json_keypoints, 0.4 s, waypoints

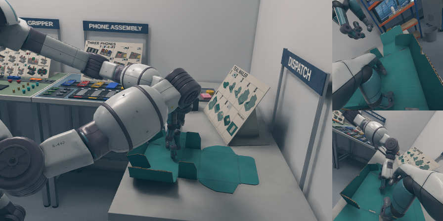R 755 -55 1003, -9 10 -99, 26 96 7, 25, tips 24 26 133, 25 90 135, 9 54 93. L 758 82 867, 1 -3 -100, -21 98 -3, 40, tips 22 -18 145, 22 -101 150, 9 -54 93. Base. Camera 705 -994 1447, 2 93 -36, 100 -1 4
{"right": {"points": [766.2, -67.3, 1122.3, 749.5, -77.2, 1001.8, 761.1, -33.5, 1005.1], "thumb": [23.7, 26.3, 133.3], "index": [24.7, 90.2, 135.1], "middle": [8.7, 53.9, 93.1]}, "left": {"points": [756.4, 85.0, 987.1, 751.9, 110.9, 866.3, 764.4, 52.5, 868.1], "thumb": [21.5, -17.7, 145.2], "index": [21.6, -101.3, 149.5], "middle": [8.5, -54.4, 93.1]}, "base": [0.0, 0.0, 0.000]}

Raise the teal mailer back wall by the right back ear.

{"right": {"points": [843.5, -99.3, 1126.6, 808.1, -115.3, 1010.9, 818.7, -71.6, 1010.3], "thumb": [23.6, 26.7, 133.9], "index": [24.6, 90.2, 134.5], "middle": [8.7, 54.0, 93.2]}, "left": {"points": [756.1, 81.0, 972.2, 749.5, 112.4, 852.1, 762.9, 49.1, 852.2], "thumb": [22.7, -17.3, 145.4], "index": [20.6, -110.2, 151.5], "middle": [8.8, -54.4, 93.3]}}
